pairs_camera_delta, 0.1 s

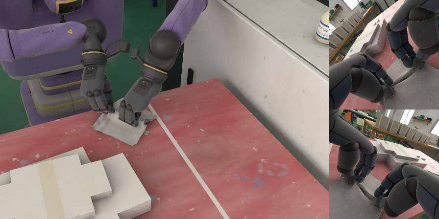R -145 1 927, 26 83 49, -26 55 -79, 0, tips 17 25 105, 26 37 105, 7 37 105. L -79 26 908, -8 75 65, 52 -53 67, 0, tips 17 -30 106, 26 -43 106, 7 -43 106. Camera 1451, 4 -76 -65

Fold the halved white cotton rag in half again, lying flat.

R: position x=-1 y=-15 z=-12 rotation rx=-0.9 ry=-0.2 rz=+0.2 thumb thumb_x=+1 thumb_y=+20 thumb_z=-6 index index_x=+0 index_y=-10 index_z=-6 middle middle_x=+0 middle_y=-4 middle_z=-2 | L: position x=+1 y=-15 z=-11 rotation rx=-0.8 ry=-0.4 rz=+0.5 thumb thumb_x=+4 thumb_y=-34 thumb_z=-18 index index_x=+0 index_y=+21 index_z=-14 middle middle_x=+0 middle_y=+12 middle_z=-7
